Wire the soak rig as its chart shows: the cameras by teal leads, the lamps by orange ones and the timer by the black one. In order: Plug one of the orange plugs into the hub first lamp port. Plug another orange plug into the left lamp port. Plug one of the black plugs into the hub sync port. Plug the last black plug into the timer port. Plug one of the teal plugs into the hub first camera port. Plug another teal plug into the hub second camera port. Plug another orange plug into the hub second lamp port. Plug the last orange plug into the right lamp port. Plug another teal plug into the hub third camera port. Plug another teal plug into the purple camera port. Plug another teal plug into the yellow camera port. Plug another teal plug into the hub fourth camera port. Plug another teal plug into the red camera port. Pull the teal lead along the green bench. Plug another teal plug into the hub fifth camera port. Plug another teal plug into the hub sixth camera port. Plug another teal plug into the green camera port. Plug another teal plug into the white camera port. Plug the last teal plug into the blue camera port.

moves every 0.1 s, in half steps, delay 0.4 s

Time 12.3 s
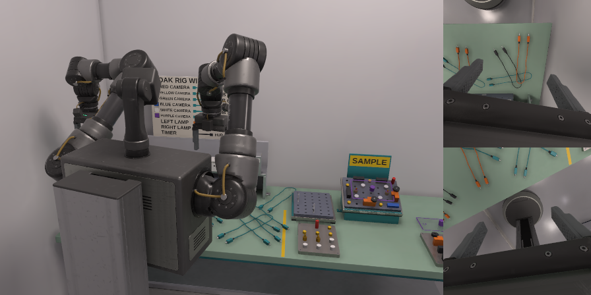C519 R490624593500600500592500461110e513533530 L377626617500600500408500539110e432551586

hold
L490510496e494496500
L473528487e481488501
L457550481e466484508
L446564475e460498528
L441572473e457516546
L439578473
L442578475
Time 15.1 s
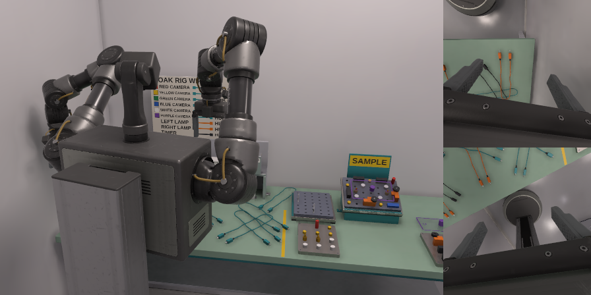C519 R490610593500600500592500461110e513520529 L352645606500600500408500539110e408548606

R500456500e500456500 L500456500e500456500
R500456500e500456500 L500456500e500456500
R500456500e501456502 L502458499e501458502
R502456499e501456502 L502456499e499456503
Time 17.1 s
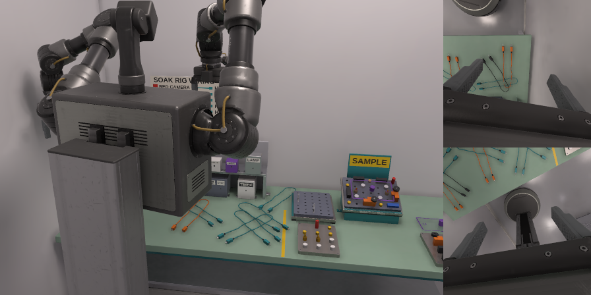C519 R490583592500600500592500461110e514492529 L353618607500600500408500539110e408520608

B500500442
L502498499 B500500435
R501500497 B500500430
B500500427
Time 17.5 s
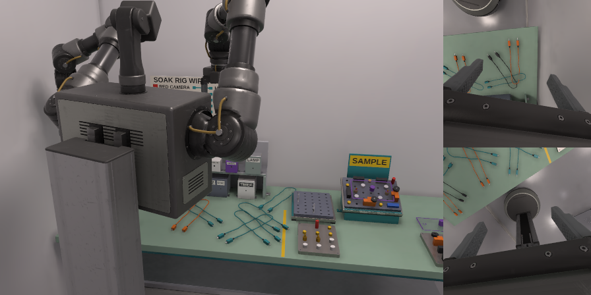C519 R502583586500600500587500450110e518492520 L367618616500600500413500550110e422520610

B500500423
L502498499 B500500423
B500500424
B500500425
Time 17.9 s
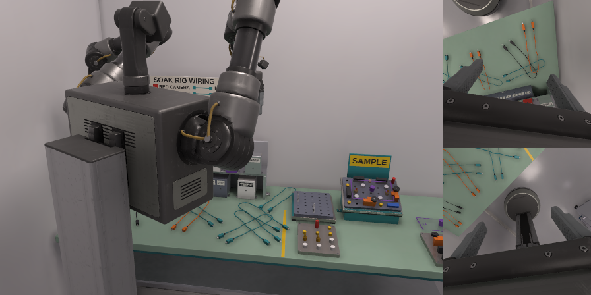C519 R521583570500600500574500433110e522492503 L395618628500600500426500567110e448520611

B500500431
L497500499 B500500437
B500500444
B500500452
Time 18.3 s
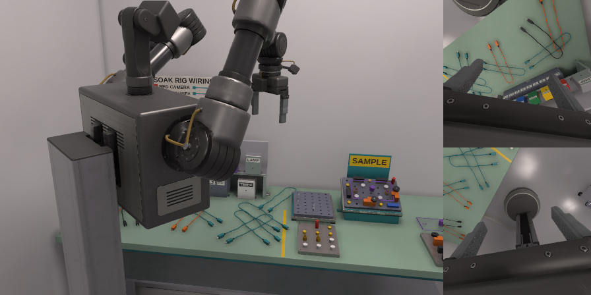C519 R538583549500600500556500417110e523492483 L429618635500600500444500583110e476520605

R499498503 B500500462
L496500502 B500500472
L496500502 B500500483
R497500503 L494500502
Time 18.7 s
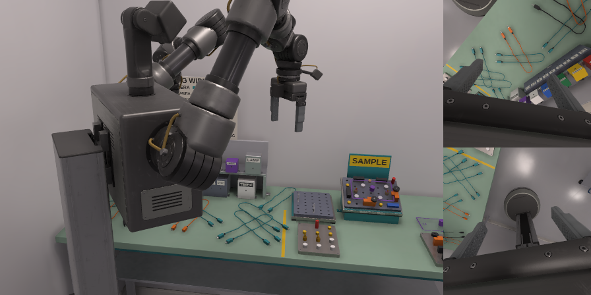C519 R546583530500600500541500409110e520492468 L454618634500600500459500591110e496520597

hold
hold
hold
hold
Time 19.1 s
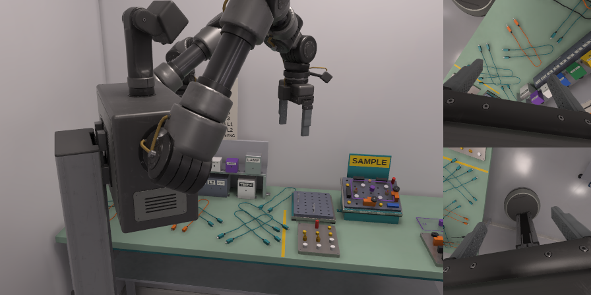C519 R548583524500600500536500407110e519492464 L463618633500600500464500593110e502520594

hold
L490504498501516497460
L477510497502530495460
L467514499501538493460
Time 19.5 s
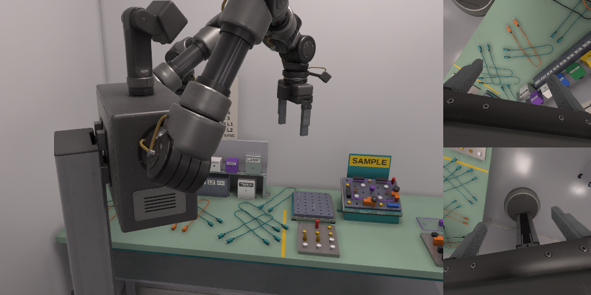C519 R548583525500600500536500407110e519492464 L462618633500600500464500593110e501520594

L464518498501540491500
L459526495501540491460
L452536494501540493460
L445546493501540493464
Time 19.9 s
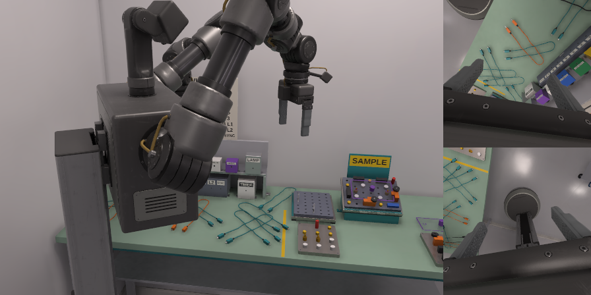C519 R548583525500600500536500407110e519492464 L458619633503600501480500598094e498520599

L439552493499540492500e428522591
L434558493499540492500e416528594
L430560494499540492500
L430562493499540492500
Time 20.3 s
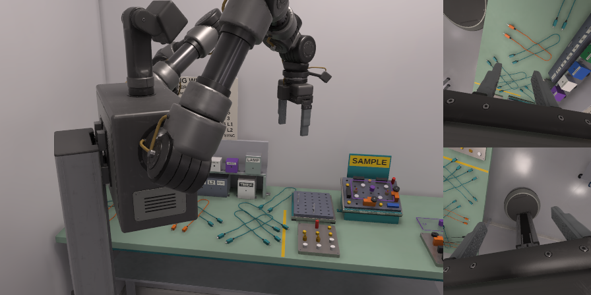C519 R548583525500600500536500407110e519492464 L449626632509600499508500600037e489521613

L427564491497540493500
L427566491498540494500
L427568491498540494500
L426570490496540495500
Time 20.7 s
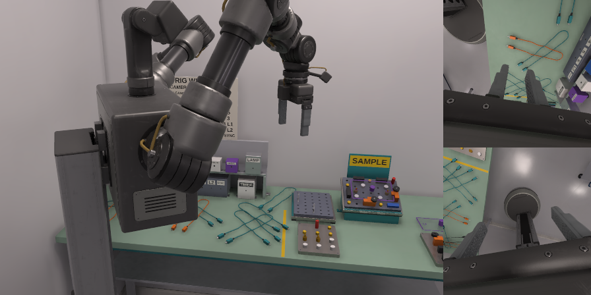C519 R548583525500600500536500407110e519492464 L436638631514599495535500594030e472528631

L424570490495540493500
L423570491495540493500
L423570491496540495500
L425570492494540496500
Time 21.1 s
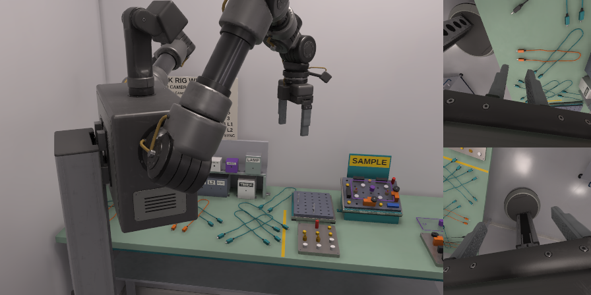C519 R548583525500600500536500407110e519492464 L421652629516598488560500580030e454542644

L429568491494540496500
L432568492494540496500
L432568492495540498500
L432568494495540498500
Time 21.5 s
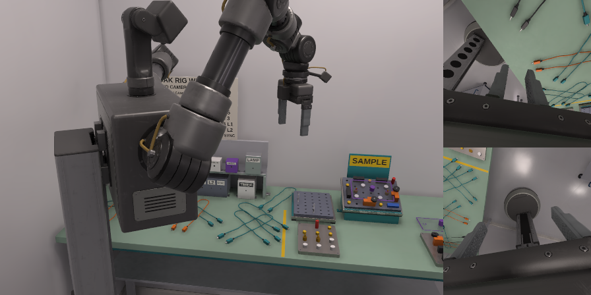C519 R548583525500600500536500407110e519492464 L405667628516597480580500561030e437555651

L434566493493540499500
L440564492493540499500
L446562495493540499500
L455560495494540500500
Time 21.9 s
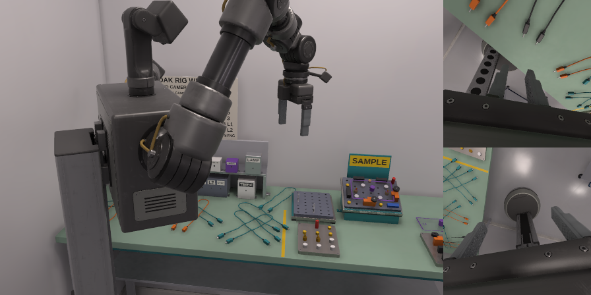C519 R548583525500600500536500407110e519492464 L392680626511595471593500536030e424566652

L462558497494540500500e441524488
L468556496492540501500e438520482
L474552496492536501500e438522481
L484532498496524502500
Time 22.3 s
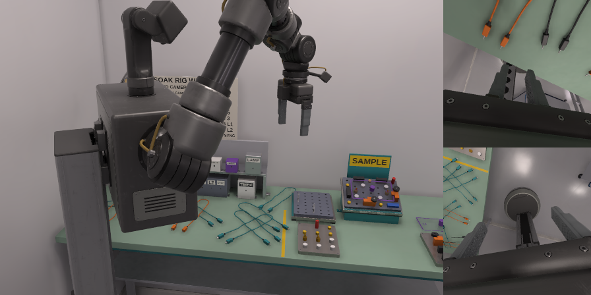C519 R548583525500600500536500407110e519492464 L381693625504593464600499509030e412574650

hold
L500500500
hold
hold
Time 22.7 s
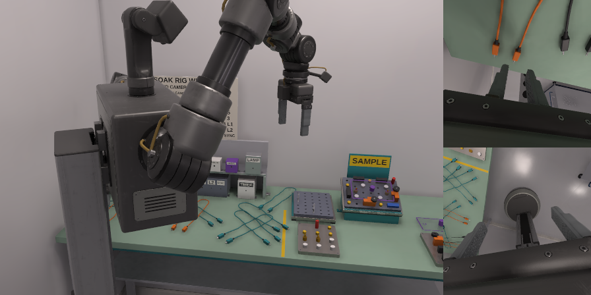C519 R548583525500600500536500407110e519492464 L375703625495591460599499486030e401578647

hold
L499522487500502500493
L500544478500506500500
L503550475e452540474
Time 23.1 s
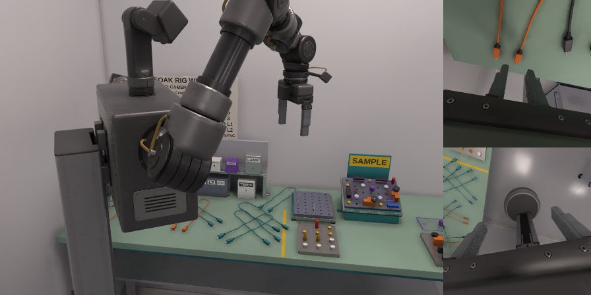C519 R548583525500600500536500407110e519492464 L375703625494592460599500485030e401578647

L500544480500504500500e466538480
L503536486e481534486
L501530491
L500528496
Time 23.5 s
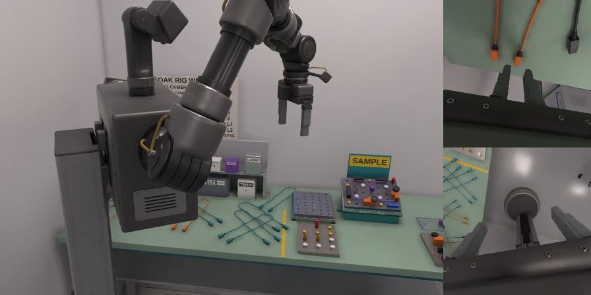C519 R548583525500600500536500407110e519492464 L375710622493592460598500483023e394583644

L498526496
L499516498
hold
L500500500
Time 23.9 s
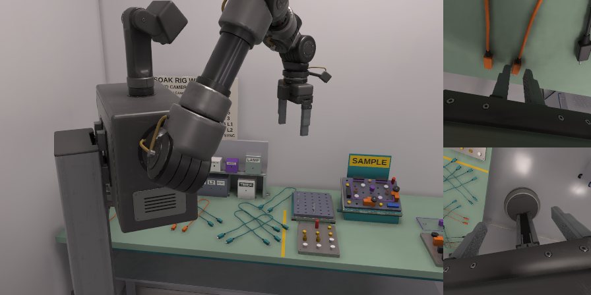C519 R548583525500600500536500407110e519492464 L375717619493591460598500482023e390589641

L500500500500500500477
hold
hold
hold
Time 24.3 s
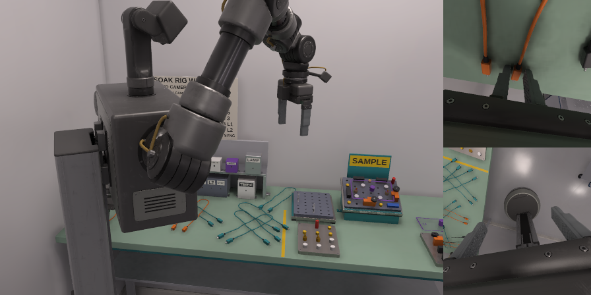C519 R548583525500600500536500407110e519492464 L375719619493591460598500482023e389592640

hold
hold
L502472499500492500500
L502442499500482500500
L502422506500474500500
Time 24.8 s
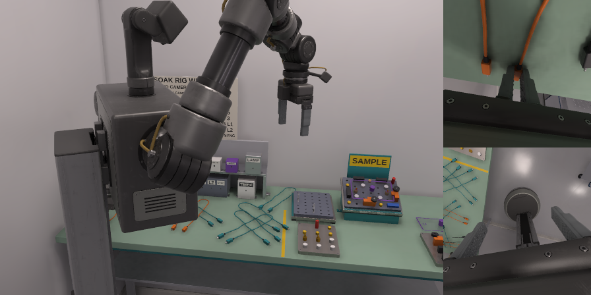C519 R548583525500600500536500407110e519492464 L375719619493591460598500482012e389592640

L506418510500466500500
L510426520500462500500
L511436526499458498500e532460515
Re503498501 L512444530497458499500e520470507
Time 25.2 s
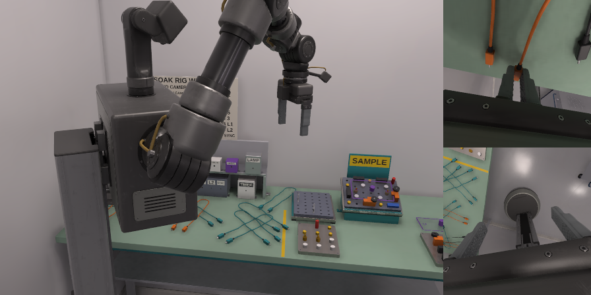C519 R548583525500600500536500407110e519492464 L375710620496592460600500492012e394583644

L513446531499458498500
L514448533499458498500
L513448531500458500500
L513452531500458500500
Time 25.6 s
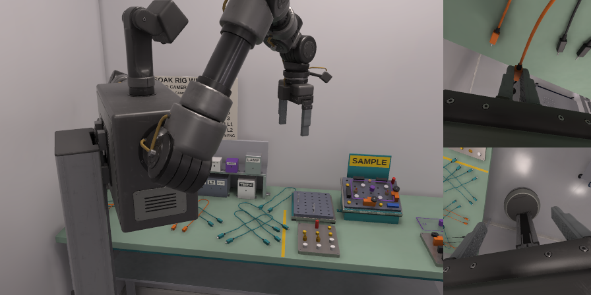C519 R548583525500600500536500407110e519492464 L378696625507591460598500519012e402575647

L516456532500458500500
L514460533499458498500
L514464533501458497500
L514470533501458497500
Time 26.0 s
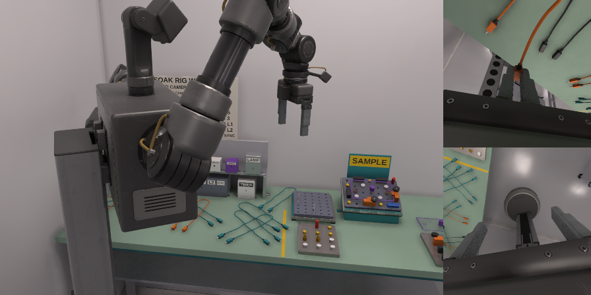C519 R548583525500600500536500407110e519492464 L380686631518592464589501546012e405570649

L515474535500458500500
L515478535500458500500
L515480537500458500500
L515482537502458499500
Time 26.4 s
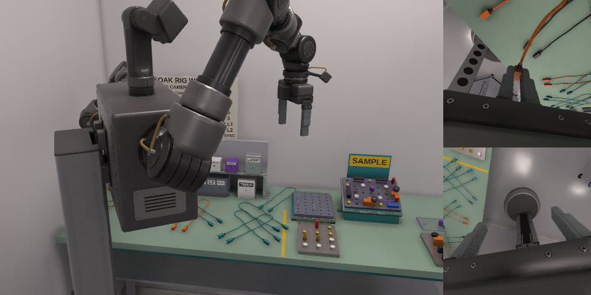C519 R548583525500600500536500407110e519492464 L383678638528591471572500570012e406568649

L515486537502458499500
L515490537500458500500
L515492537499458498500
L515494537500458500500
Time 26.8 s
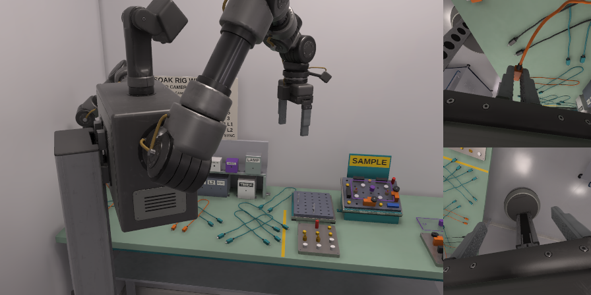C519 R548583525500600500536500407110e519492464 L386674645535592480548500588012e405567648

L515498537502458499500
L515500537500460500500
L515502537500460500500
L516504539500460500500
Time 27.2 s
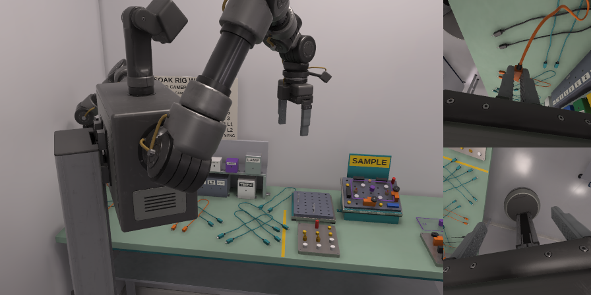C519 R548583525500600500536500407110e519492464 L389673653540591491521500598012e405566648

L515508537502458499500
L515512537500458500500
L515514535500458500500
L513516536501458502500
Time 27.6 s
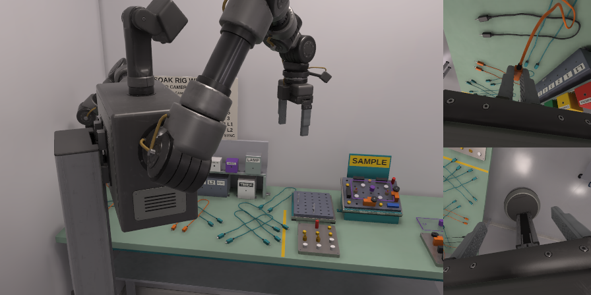C519 R548583525500600500536500407110e519492464 L393673660541591503493500600012e405565648

L513520536501458502500
L513524536500458500500
L515528535500458500500
L514532533500458500500
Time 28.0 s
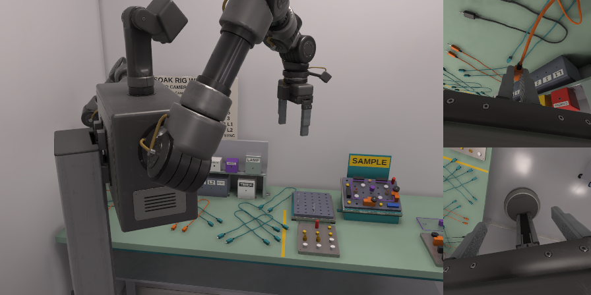C519 R548583525500600500536500407110e519492464 L396676668538591515464500593012e406564648

L511536532501460502500
L512542534500460500500
L514546533500458500500
L514548533500458500500
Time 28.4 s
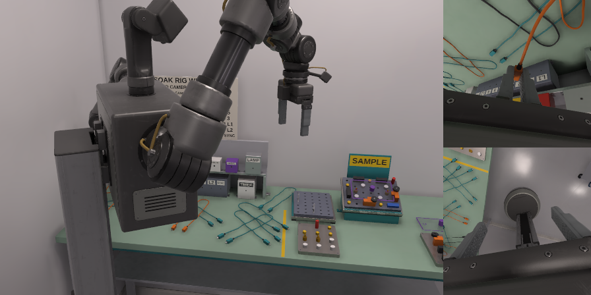C519 R548583525500600500536500407110e519492464 L399682675532591525439500579012e406565648

L513552531501458502500
L511552532501458502500
L512552530501458502500
L511550532500460500500
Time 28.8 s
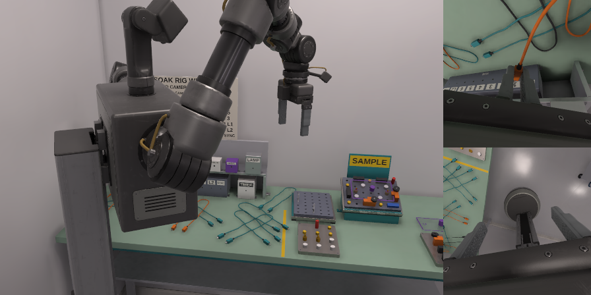C519 R548583525500600500536500407110e519492464 L401691682524591533419501558012e403569648

L512548534500464500500
L511536537500472500500
L509526537500482500500
L508518540500488500500
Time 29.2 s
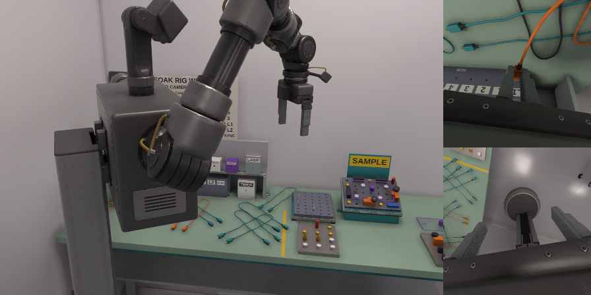C519 R548583525500600500536500407110e519492464 L404702688514591539406500533012e400577647

L507514536500492500500
L503506523
L502502510501498502500
hold
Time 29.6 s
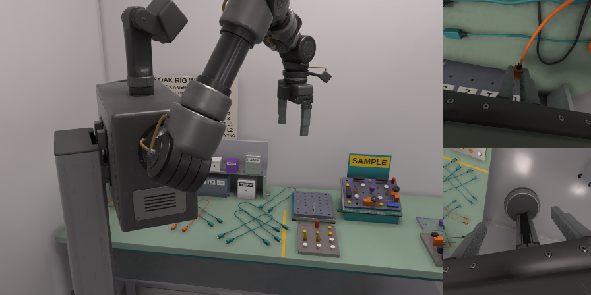C519 R548583525500600500536500407110e519492464 L405708696508591540402500518012e398586645

hold
L499498498
hold
hold
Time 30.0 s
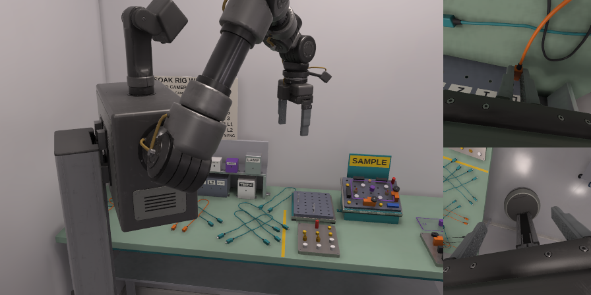C519 R548583525500600500536500407110e519492464 L406709699506591540401500516012e398588645

L500500504
L502500510502500499500
L502500514
L502500514
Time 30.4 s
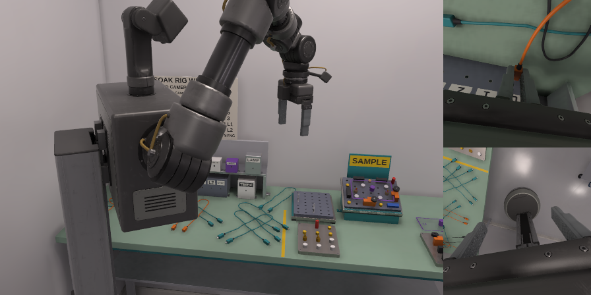C519 R548583525500600500536500407110e519492464 L406709699506591540401500516012e398588645

L502498514
L504498514
L504498516
L502500516
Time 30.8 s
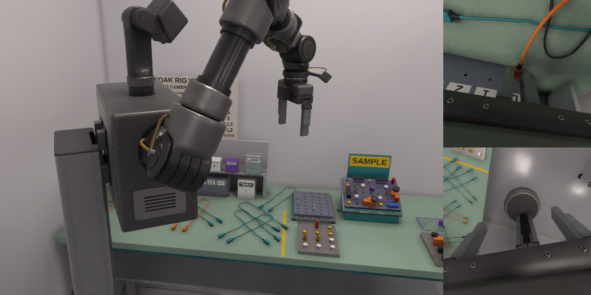C519 R548583525500600500536500407110e519492464 L406709702506591541401500516012e398590644

L503500518
L503500523
L503500523
L504500526
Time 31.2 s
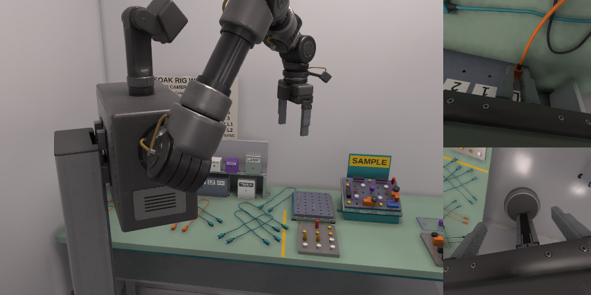C519 R548583525500600500536500407110e519492464 L407709704506591541401500516012e398591644

hold
L502500521
hold
L502500514
